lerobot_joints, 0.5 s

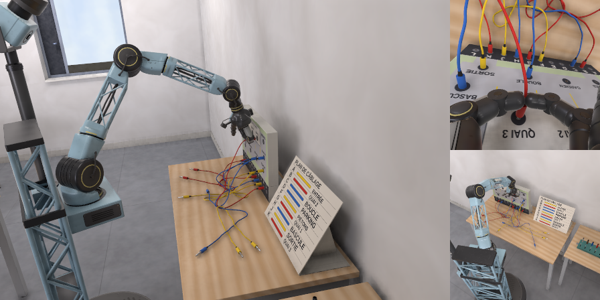R joints -28 36 -46 92 41 50 -111, 837 -31 263, 30 4 -95, 17 98 10, 0, tips 0 -12 156, 30 116 165, 0 10 158, -30 111 169. Torso joints 470. Base. Camera -82 -1439 888, 45 81 -37, 86 -51 -7
{"j1.pos": -27.8, "j2.pos": 36.1, "j3.pos": -45.7, "j4.pos": 92.3, "j5.pos": 40.7, "j6.pos": 49.5, "j7.pos": -111.3, "grip.pos": 0, "thumb_x.pos": 0.0, "thumb_y.pos": -12.2, "thumb_z.pos": 156.1, "index_x.pos": 30.3, "index_y.pos": 115.5, "index_z.pos": 164.9, "middle_x.pos": 0.0, "middle_y.pos": 9.7, "middle_z.pos": 157.6, "ring_x.pos": -30.3, "ring_y.pos": 110.6, "ring_z.pos": 168.5, "t1.pos": 470.4, "forward.pos": 0.0, "left.pos": 0.0, "turn_left.pos": 0.0}

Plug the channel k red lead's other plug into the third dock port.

{"j1.pos": -25.3, "j2.pos": 38.4, "j3.pos": -44.6, "j4.pos": 88.1, "j5.pos": 41.1, "j6.pos": 51.2, "j7.pos": -110.9, "grip.pos": 0, "thumb_x.pos": 0.0, "thumb_y.pos": -5.0, "thumb_z.pos": 152.9, "index_x.pos": 30.3, "index_y.pos": 113.0, "index_z.pos": 166.6, "middle_x.pos": 0.0, "middle_y.pos": -2.2, "middle_z.pos": 151.5, "ring_x.pos": -30.3, "ring_y.pos": 111.5, "ring_z.pos": 167.7, "t1.pos": 470.4, "forward.pos": -0.3, "left.pos": 0.0, "turn_left.pos": 0.0}
